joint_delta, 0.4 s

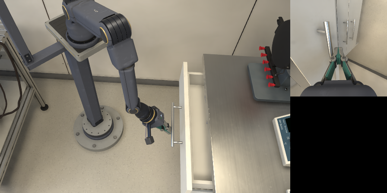R joints 8 62 1 110 -60 -34 100, 575 56 788, 45 45 -78, -55 -55 -63, 0. Camera 843 -337 1725, -40 38 -83, 66 75 2

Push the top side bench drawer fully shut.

R451532554370464595606500
